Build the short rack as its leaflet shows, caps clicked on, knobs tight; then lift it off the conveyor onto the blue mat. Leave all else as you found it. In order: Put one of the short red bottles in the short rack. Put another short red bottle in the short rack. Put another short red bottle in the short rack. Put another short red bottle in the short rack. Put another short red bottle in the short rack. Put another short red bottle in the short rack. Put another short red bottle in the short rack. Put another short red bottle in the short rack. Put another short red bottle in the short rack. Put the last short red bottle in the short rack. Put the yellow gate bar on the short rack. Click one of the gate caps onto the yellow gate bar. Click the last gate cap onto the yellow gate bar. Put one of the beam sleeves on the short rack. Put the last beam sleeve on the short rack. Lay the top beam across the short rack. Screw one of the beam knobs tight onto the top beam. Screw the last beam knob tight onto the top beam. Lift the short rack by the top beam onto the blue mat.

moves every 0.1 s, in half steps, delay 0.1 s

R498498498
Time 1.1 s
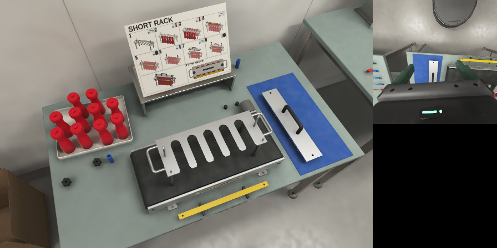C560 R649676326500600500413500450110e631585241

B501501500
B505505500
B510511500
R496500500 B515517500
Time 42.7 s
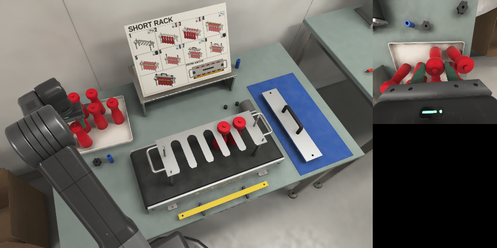C560 R394734376500600500407500464048e428623309

R505420490
R503408492
R503398492
R505394492
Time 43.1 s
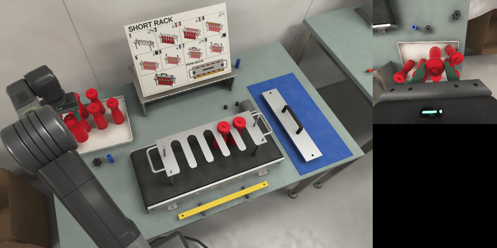C560 R395716375500600500407500464048e433615304

R505392490
R505394488
R510398485
R520400484
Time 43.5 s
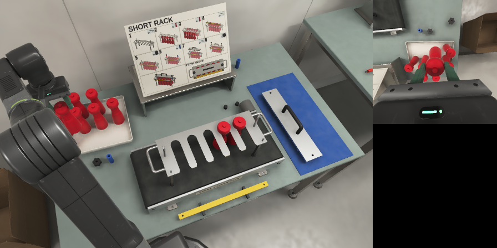C560 R396693373500600500407500464048e438607297

R533402477
R543406474500502500500
R555420472500506500500
R567436473500510500500
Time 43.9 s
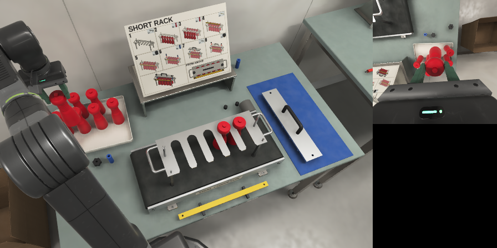C560 R403672368500600500406500466048e446599289

R578452470500520500500
R584464467500528500500
R592474470500528498500
R600482472500526498500
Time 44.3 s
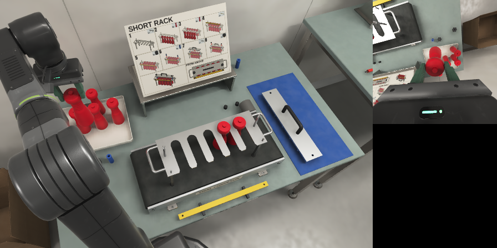C560 R420663362500600500402500481048e457591279

R602492471498524500500
R602498467500522500500
R603498463500522498500
R603496461500522498500
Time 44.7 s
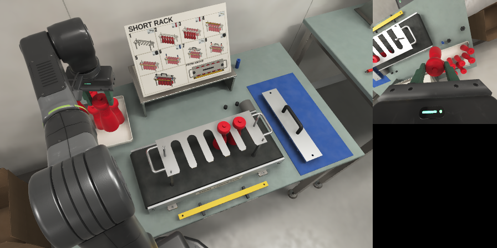C560 R443662356500600500400500499048e468586270

R601496463500520500500
R600496465500520500500
R600498466500522498500
R600498466498522498500
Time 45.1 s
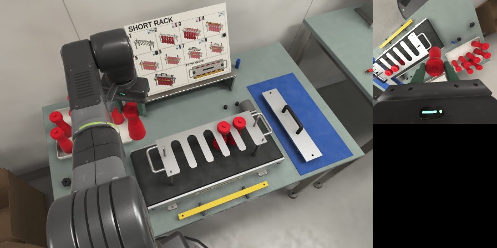C560 R465661348499600500401499515048e477583260

R598498466498520498500
R598498466500520498500
R596498466500522498500
R596500466500522500500
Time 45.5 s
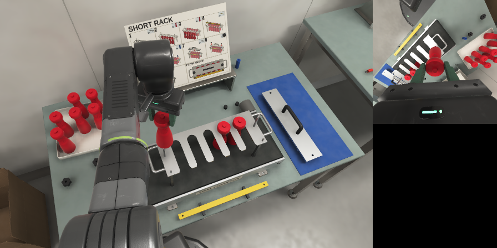C560 R487661341500600500405500531048e481582252

R596500468500522500500
R596500466500520498500
R596500466500520498500
R596500466500522498500
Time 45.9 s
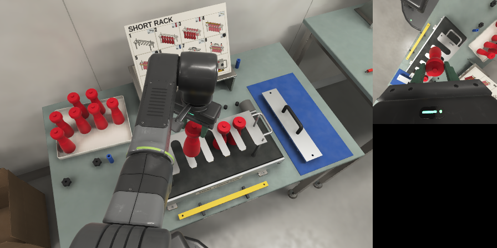C560 R508661334499600500411499546048e483582248

R594508470498526498500
R587520473498528498500
R575544480498518498500
R560568486500506498500
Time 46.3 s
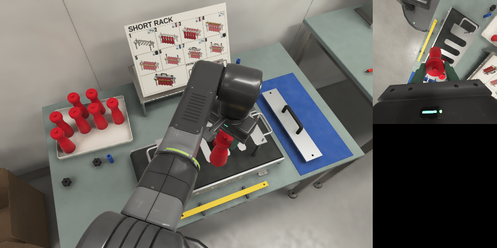C560 R528665328500600500422500562048e484582249

R535590496
R512600503
R499602506
R497600506
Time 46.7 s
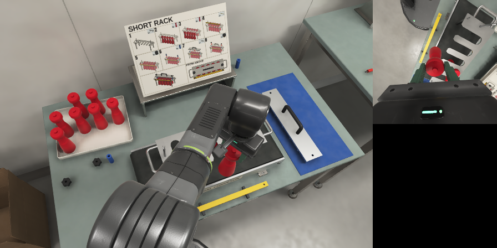C560 R535685327500600500422500563048e488583258

R497592508
R497582508
R497568506
R498556502
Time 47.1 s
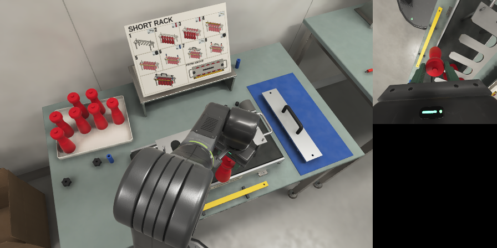C560 R535705329500600500422500563048e493586270

R500542500
R500534500
R498524500
R496518498
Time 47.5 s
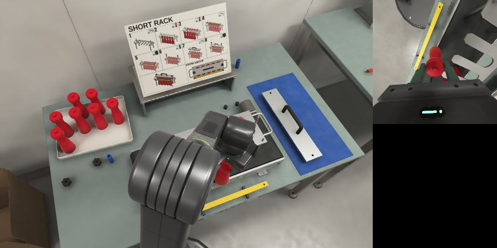C560 R535714329500600500422500563048e496588277

R496508498
hold
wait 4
R496500500
hold
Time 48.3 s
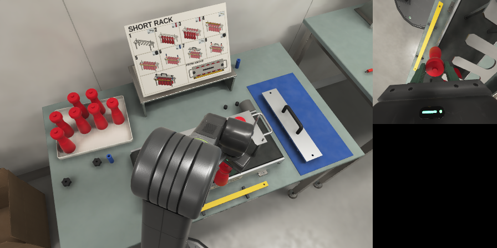C560 R534716329500600500422500563048e497589279

hold
R498498498
hold
R496502504
R491506513
R487508523
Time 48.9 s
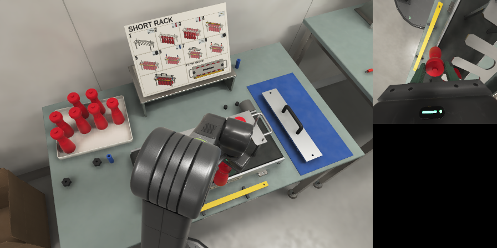C560 R534716330500600500422500563048e496589279

R485506529
R482502534
R482498540
R482500540
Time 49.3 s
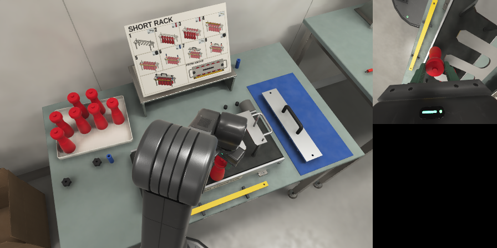C560 R531717336500600500422500563048e496591284

R483500542
R483500542
R484500540
R486500541
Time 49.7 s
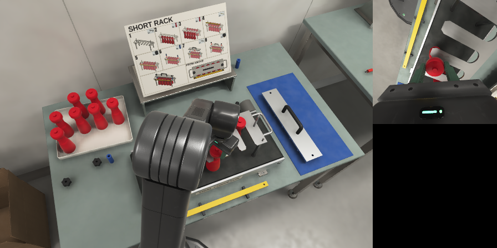C560 R527718346500600500422500563048e495593289

R484500540
R484500540
R484498540
R484496537
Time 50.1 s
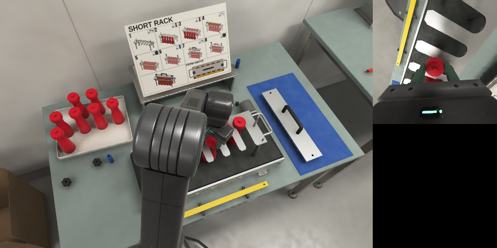C560 R524718355500600500422500563048e494595295

R487496529
R492500521
R495504512
R498504504
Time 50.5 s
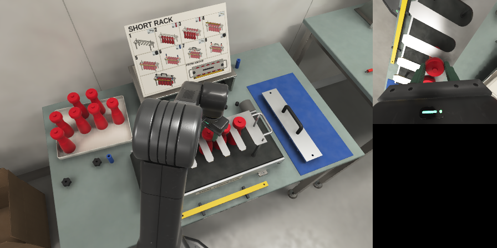C560 R521718362500600500422500563048e493598299

hold
R498498498
hold
hold
R500498498500500500516
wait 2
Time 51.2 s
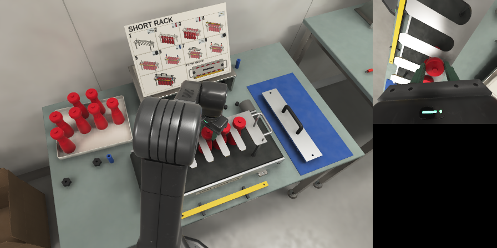C560 R521718363500600500422500563048e493598300

hold
hold
hold
hold
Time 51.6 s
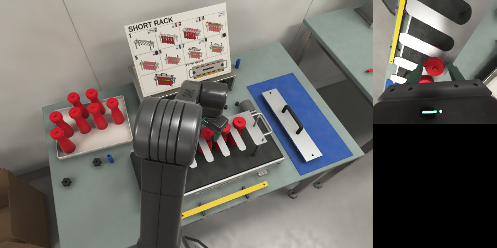C560 R521718363500600500422500563064e493598300

hold
R498488498
R498472498
R498454496
R498438496
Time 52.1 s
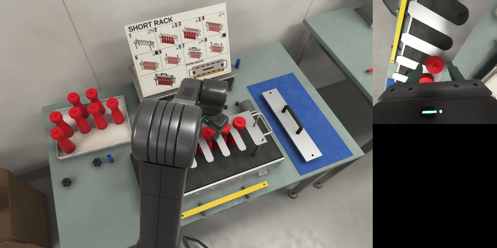C560 R521714363500600500422500563064e492597298

R490422497
R478412500
R455420503500496500500
R433440505500492500500
